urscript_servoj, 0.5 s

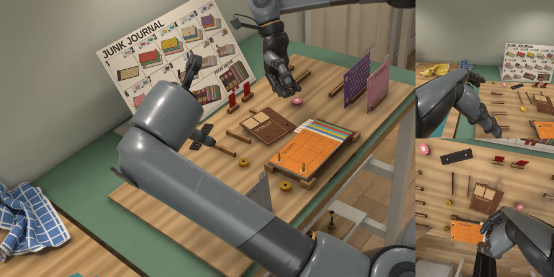R joints 82 39 -75 51 -58 100 -111, 557 -27 950, -73 59 -34, 25 -24 -94, 18, tips 17 29 123, 25 64 125, 6 65 124, -14 65 121. L joints 30 74 6 77 -84 84 -158, 573 377 1087, -2 -61 -79, -98 -12 12, 96, tips 17 13 122, 29 -106 123, 6 -107 125, -18 -107 121. Torso joints 553. Base. Camera 128 865 1581, 49 -63 -61, -84 -52 -14
servoj([1.4239, 0.6870, -1.3053, 0.8838, -1.0189, 1.7532, -1.9350]) # right
rq_move(206) # right
set_thumb([0.017, 0.029, 0.123]) # right
set_index([0.025, 0.064, 0.125]) # right
set_middle([0.006, 0.065, 0.124]) # right
set_ring([-0.014, 0.065, 0.121]) # right
servoj([0.5294, 1.2898, 0.1001, 1.3477, -1.4641, 1.4709, -2.7541]) # left
rq_move(0) # left
set_thumb([0.017, 0.013, 0.122]) # left
set_index([0.029, -0.106, 0.123]) # left
set_middle([0.006, -0.107, 0.125]) # left
set_ring([-0.018, -0.107, 0.121]) # left
set_torso([0.553])
set_base([0.000, 0.000, 0.0000])

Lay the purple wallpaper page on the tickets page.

servoj([1.3830, 1.0685, -1.2213, 1.3782, -1.1635, 1.5462, -1.9344]) # right
rq_move(192) # right
set_thumb([0.017, 0.027, 0.123]) # right
set_index([0.025, 0.067, 0.125]) # right
set_middle([0.006, 0.067, 0.124]) # right
set_ring([-0.014, 0.067, 0.121]) # right
servoj([0.5284, 1.2902, 0.1011, 1.3478, -1.4641, 1.4708, -2.7546]) # left
set_base([0.000, 0.000, -0.0006])
